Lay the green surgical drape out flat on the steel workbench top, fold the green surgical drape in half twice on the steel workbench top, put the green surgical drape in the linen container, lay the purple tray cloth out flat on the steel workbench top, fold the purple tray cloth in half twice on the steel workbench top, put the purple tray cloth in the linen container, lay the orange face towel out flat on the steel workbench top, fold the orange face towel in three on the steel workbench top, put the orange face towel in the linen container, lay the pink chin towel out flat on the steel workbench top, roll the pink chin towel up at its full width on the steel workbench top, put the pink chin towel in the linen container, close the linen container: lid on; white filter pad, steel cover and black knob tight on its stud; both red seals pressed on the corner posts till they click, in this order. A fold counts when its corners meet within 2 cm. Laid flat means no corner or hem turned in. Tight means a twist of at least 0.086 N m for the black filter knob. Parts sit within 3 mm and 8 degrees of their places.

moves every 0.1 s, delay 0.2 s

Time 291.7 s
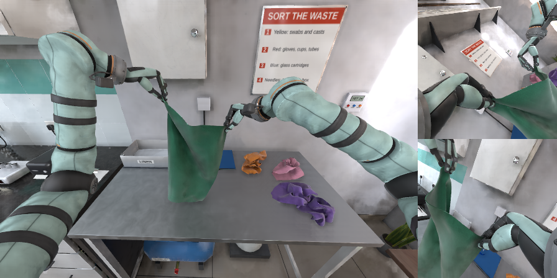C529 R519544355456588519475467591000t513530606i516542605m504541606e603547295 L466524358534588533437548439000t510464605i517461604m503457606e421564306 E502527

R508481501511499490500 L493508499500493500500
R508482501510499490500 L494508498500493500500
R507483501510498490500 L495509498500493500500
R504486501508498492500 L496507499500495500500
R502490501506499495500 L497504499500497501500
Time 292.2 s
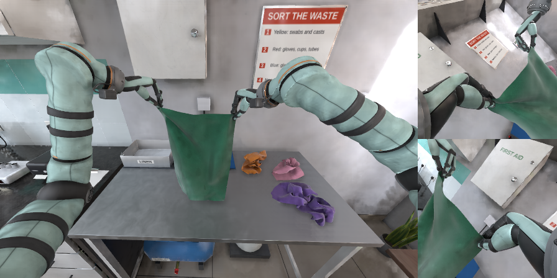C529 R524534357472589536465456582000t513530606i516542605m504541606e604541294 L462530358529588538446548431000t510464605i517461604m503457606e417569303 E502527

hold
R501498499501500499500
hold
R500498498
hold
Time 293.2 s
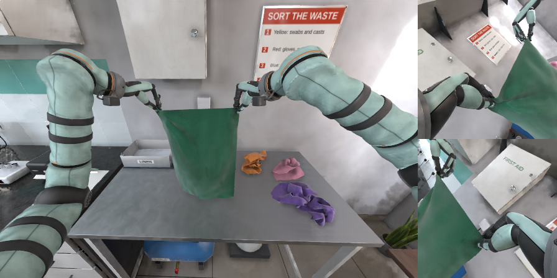C529 R525531358478588542460452578000t513530606i516542605m504541606e603540294 L461532358527588539449547429000t510464605i517461604m503457606e417570303 E502527

hold
L500498499
hold
hold
hold
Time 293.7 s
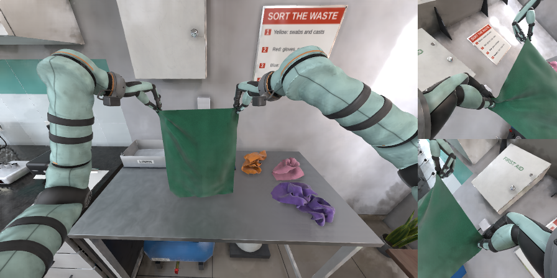C529 R525531358478588542460452578000t513530606i516542605m504541606e603540294 L461532358527588539449547429000t510464605i517461604m503457606e417570303 E502527

hold
hold
hold
hold
hold
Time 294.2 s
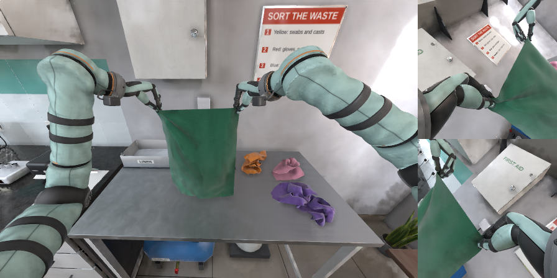C529 R525531358478588542460452578000t513530606i516542605m504541606e603540294 L461532358527588539449547429000t510464605i517461604m503457606e417570303 E502527

hold
hold
hold
hold
hold
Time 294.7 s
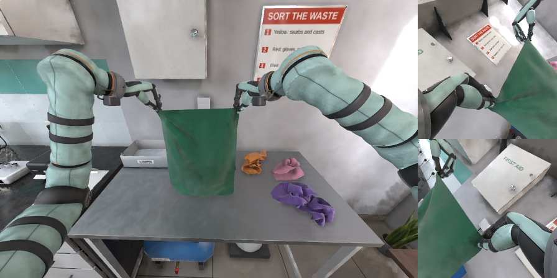C529 R525531358478588542460452578000t513530606i516542605m504541606e603540294 L461532358527588539449547429000t510464605i517461604m503457606e417570303 E502527

hold
hold
hold
hold
hold
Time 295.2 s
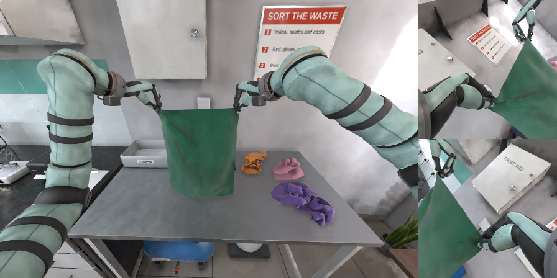C529 R525531358478588542460452578000t513530606i516542605m504541606e603540294 L461532358527588539449547429000t510464605i517461604m503457606e417570303 E502527

hold
hold
hold
hold
hold
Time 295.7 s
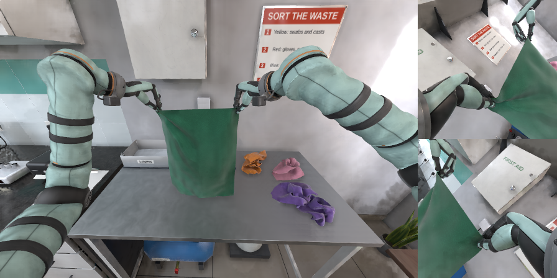C529 R525531358478588542460452578000t513530606i516542605m504541606e603540294 L461532358527588539449547429000t510464605i517461604m503457606e417570303 E502527

hold
hold
hold
hold
R501499508 L500498508
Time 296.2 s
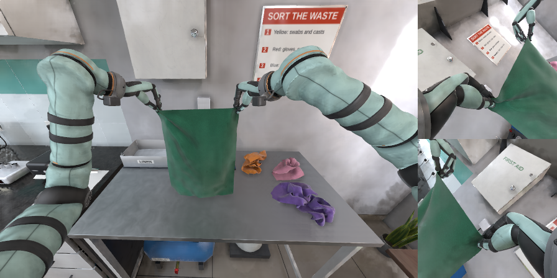C529 R525531358478588542460452578000t513530606i516542605m504541606e603540294 L461532358527588539449547429000t510464605i517461604m503457606e417570303 E502527

R502499520 L500498519e515499505
R503499532 L501499531500500499500
R503499540 L502500540
R503500540 L500500541
R502500535 L499500536501499500500
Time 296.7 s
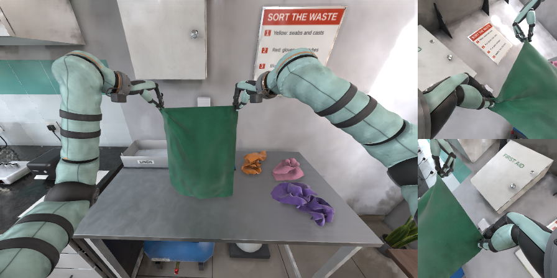C529 R526531370478588542460453579000t513530606i516542605m504541606e597542299 L461532369528588538449547428000t510464605i517461604m503457606e424568306 E502527

R501500527 L499499528
R501500520 L499499521
R501500513 L500499513
R501503508 L500501507
R501512501 L500511501
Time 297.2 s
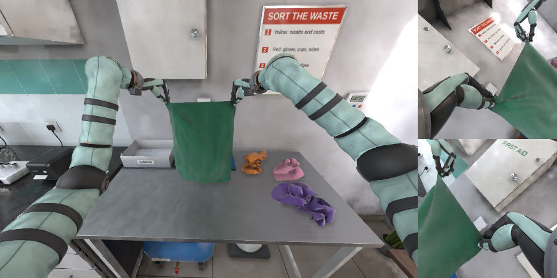C529 R526532386478588542460453579000t513530606i516542605m504541606e589542302 L461533386528588538449547428000t510464605i517461604m503457606e429561308 E502527

R501522496 L500521496
R500528493 L500527493e500529495
R500530490 L500530490
R500527486499499500500 L500528486499500501500
R500523482498499499500 L500523483498500501500
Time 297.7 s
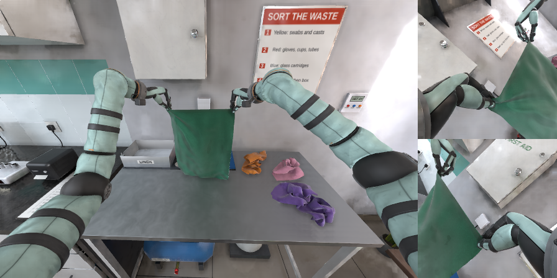C529 R526542386478588543460452578000t513530606i516542605m504541606e592548301 L461542386528588539449548428000t510464605i517461604m503457606e428569307 E502527

R499521478498500499500 L499521479498500501500
R499520476498500499500 L499520475498500501500
R499521475498500499500 L499520474498501501500
R500521476498500499500 L500520475497501501500
R500520476497500499500 L500521477497500502500e496520487
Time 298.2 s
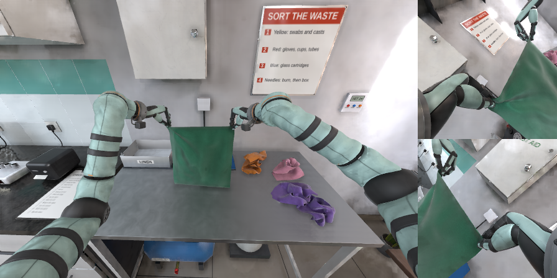C529 R526557375479589540460455579000t513530606i516542605m504541606e601557297 L461557375526589537449546427000t510464605i517461604m503457606e424587299 E502527

R499520477496499499500 L500521478497500502500e497519487
R499520478496499498500 L500520477497501502500
R500520478497500498500 L500521477497501502500
R500519477497500498500 L500520477497500502500
R499519477497500499500 L499520477496500502500
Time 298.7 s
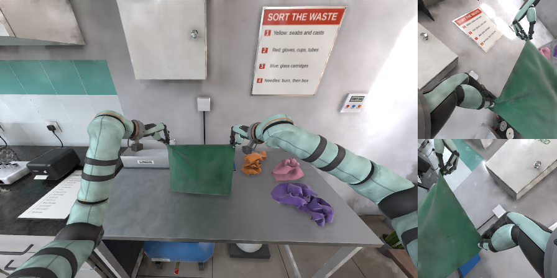C529 R526570363482592536458460581000t513530606i516542605m504541606e606563293 L461569363524591533447541425000t510464605i517461604m503457606e420598291 E502527

R500520477497500499500 L499520477496501502500
R500520478497500498500 L500520478497501502500e497516485
R499520478497500498500 L500521478497500502500e499517483
R499521478497499499500 L499521478
R499521478498499499500 L500520478498500501500
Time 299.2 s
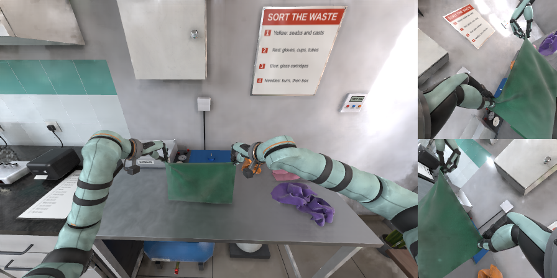C529 R526580352484593532458464583000t513530606i516542605m504541606e609567290 L461580352521593529446536424000t510464605i517461604m503457606e417605284 E502527

R499521479498500499500 L500521478497501502500
R500521479498500499500 L500521479
R500520480498500499500 L500520480498500501500e501515479
R500515484498500499500 L500516484498500501500e503512484
R500509489 L500510490
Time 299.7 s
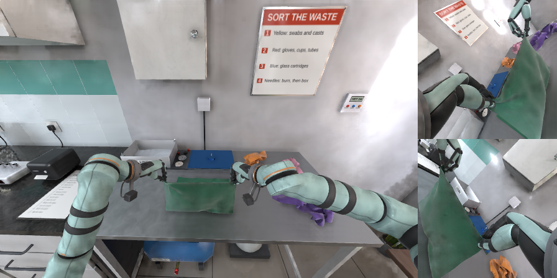C529 R526593341486595528457468584000t513530606i516542605m504541606e612574286 L460593341519595526445532423000t510464605i517461604m503457606e415614272 E502527

R500504494 L500504495
hold
hold
hold
hold
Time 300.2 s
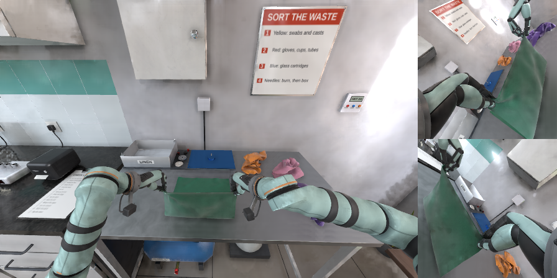C529 R526598336486595526456470585000t513530606i516542605m504541606e612576285 L460598336518595524445530422000t510464605i517461604m503457606e416618267 E502527

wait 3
R500489499499501500500 L500489499500499501500
R500478499499503500500 L500478499499497501500
R499470500499505499500 L500469499498495501500
R499467500498507499500 L500466500498493501500e490473528
R499472500497508499500 L500472500498493501500
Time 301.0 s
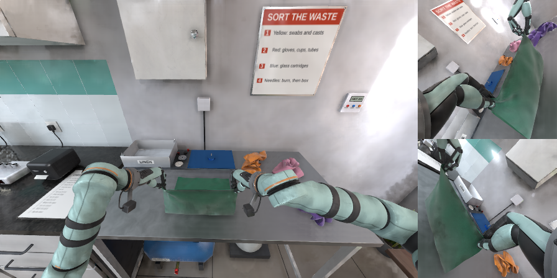C529 R525594336487596526458471586000t513530606i516542605m504541606e612573286 L460594336516596524446529421000t510464605i517461604m503457606e414615271 E502527

R499482500497507499500 L501482499498493501500
R500497500498504499500 L501497500498495501500
R500510500498502499500 L501510500498498502500
R500521501497501499500 L501522500497499502500e508514491
R500528502496501498500 L501528502497500501500e511519487
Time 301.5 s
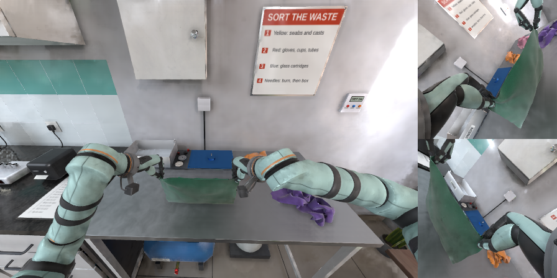C529 R526584337492597523468476592000t513530606i516542605m504541606e608564292 L461583336512597521456524414000t510464605i517461604m503457606e410604281 E502527

R501526506496500498500 L501526506496500502500e509514490
R500521510495500498500 L500521511495500503500e507505498
R500517517495500499500 L500517517495500503500e509501504
R500515522495500499500 L501516523495500502500
R501515525495500498500 L502515526496500502500
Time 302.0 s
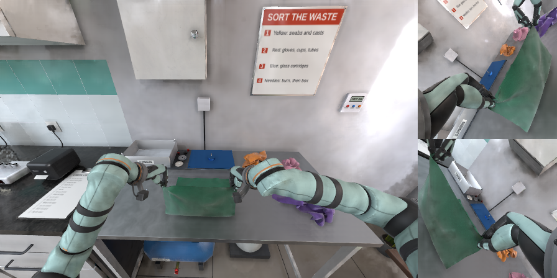C529 R526598341495599514469485594000t513530606i516542605m504541606e605572292 L461598341507599513456515412000t510464605i517461604m503457606e415611277 E502527

R501515526495500498500 L501515525496500503500
R500516524495500498500 L501516523495500503500
R500517521495500498500 L501516521495500503500
R500518519495500498500 L501517519496500503500
R501518518495500498500 L501518518496500503500
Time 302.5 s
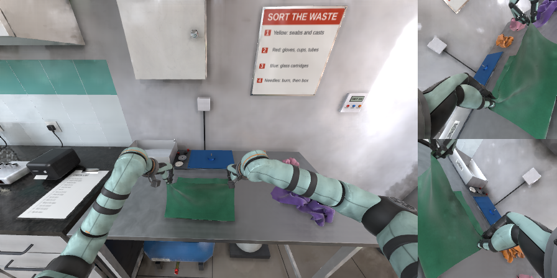C529 R526608354499600503468497595000t513530606i516541605m504541606e598574296 L461608354503600502455503411000t510464605i517461604m503457606e419608283 E502527

R501519518495500498500 L501519518495500503500
R500519518495500498500 L501519518495499503500
R500519518495500498500 L501519517495499503500
R500519516495500498500 L501519516495500503500
R499514512496500499500 L501514512497500503500
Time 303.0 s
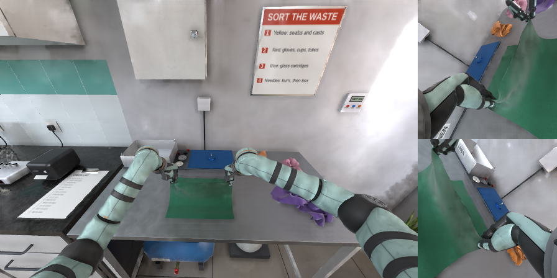C529 R526620365503600492468509594000t513530606i516541605m504541606e589577299 L462619364497600491455491411000t510464605i517461604m503457606e425604288 E502527

R500509508498500499500 L500508507499500502500
L500502502
R500499499500500500500 L500499500500500500500
hold
hold
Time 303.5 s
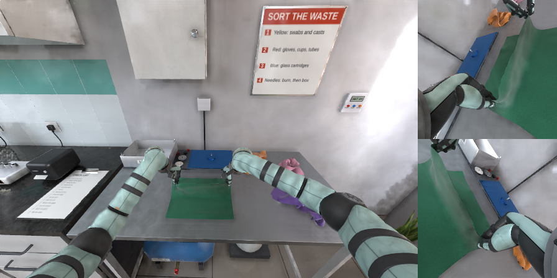C529 R526626370505599486468515594000t513530606i516541605m504541606e584578300 L462625369494599487455485412000t510464605i517461604m503457606e427602291 E502527

L500498499
hold
L500498499
R501498500
hold
L500498499
hold
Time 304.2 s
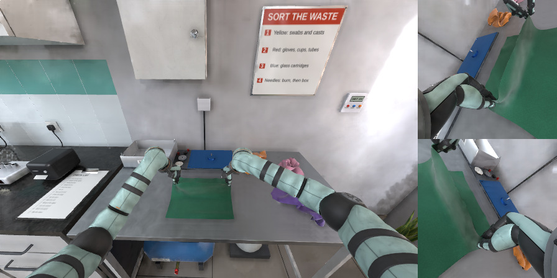C529 R526626370505599486468515594000t513530606i516541605m504541606e584578301 L462625369494599486455485412000t510464605i517461604m503457606e427602291 E502527

hold
R500498498 L500498499
Re499502501 L500497499e504503503
Re501505503 Le503507504
R500497499e502507504 Le500509506
Re502508505 L500497499e499510507
Re503509505 Le500511508
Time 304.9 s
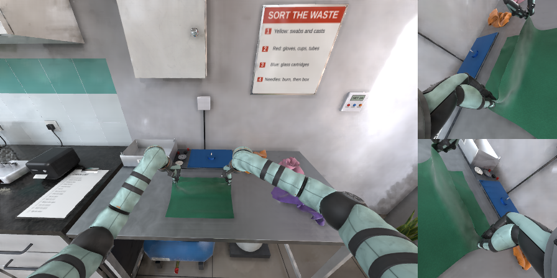C529 R526624369505599486468515594000t513530606i516541605m504541606e584577301 L462623369494599486455485412000t510464605i517461604m503457606e428602291 E502527

Re504510506 Le500513509
Re504510507 Le499514510
Re503511507 Le499514511
Re503511507 Le500513511
Re502510507 L500498499e500512511
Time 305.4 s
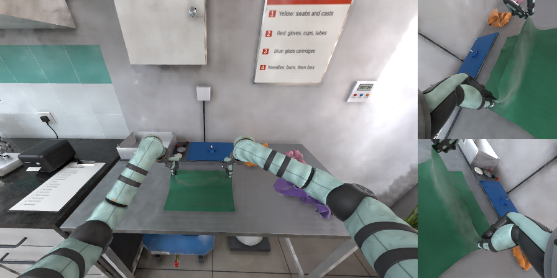C531 R526614366505599486468515594000t513530606i516541605m504541606e587572299 L462613365494599487455485412000t510464605i517461604m503457606e427599291 E502527

R501498499e502509507 Le499510510
Re501508506 Le499509509
R500499498e500506505 L500498498e500507507
Re499505503 L500500498e501504505
R500499499 L500499499e501501503
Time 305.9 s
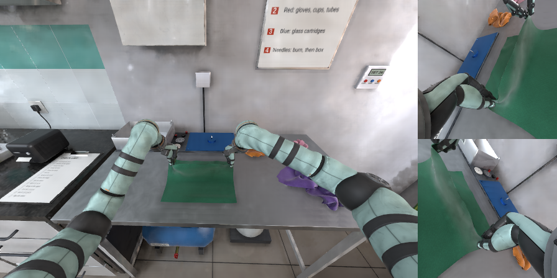C533 R526603360505599486468515594000t513530606i516541605m504541606e589566297 L462602360494599487455485412000t510464605i517461604m503457606e426594291 E502527

hold
hold
hold
R501501501 L500501501
R501502504499501500500 L500502505499499501500
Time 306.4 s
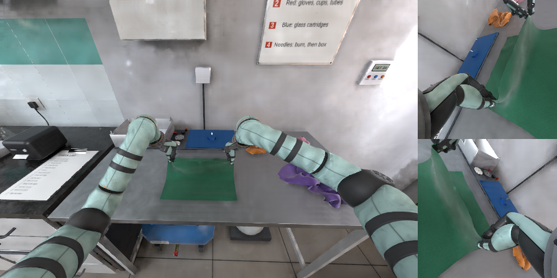C534 R526600359505599486468515594000t513530606i516541605m504541606e589565297 L462599359494599487455485412000t510464605i517461604m503457606e426593291 E502527

R501504508 L499504509
R501506512499501499500 L498507512499499501500
R501507513499502499500 L499507513499499501500
R501507513499502499500 L499507512499498501500
R501507512 L499508512
